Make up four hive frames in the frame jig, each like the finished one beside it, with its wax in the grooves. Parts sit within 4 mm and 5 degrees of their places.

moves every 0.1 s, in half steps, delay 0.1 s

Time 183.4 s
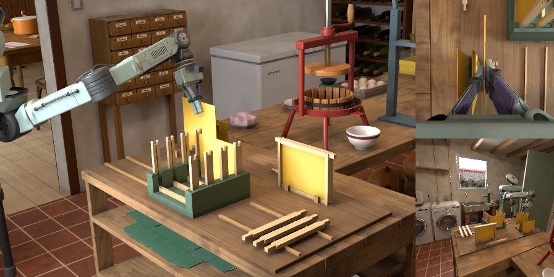C518 R491632755527591468422501438001e412598714

R556430422
R546436413498500499500
R536444401
R520460394498500501500
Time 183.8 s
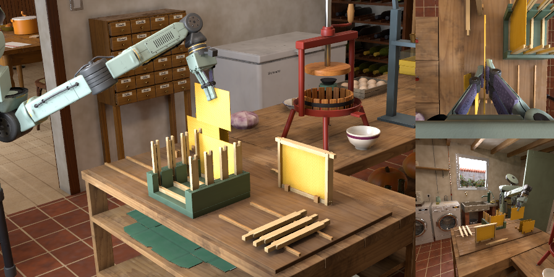C518 R502618737526591468422501438001e410594718

R504472384
R489476382
R479476385498500501500
R474474389
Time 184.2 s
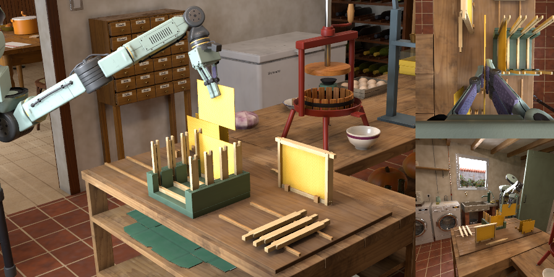C518 R502612716526591468422500438001e407592710

R473474393
R472476396498500501500
R470484403
R475500426
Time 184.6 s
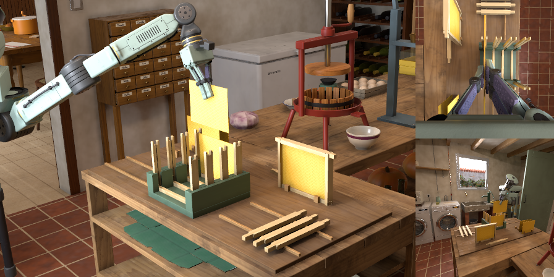C518 R496607692526591467422500438001e400590697

R481518451
R489526476
R494524494501500502500
R498516501
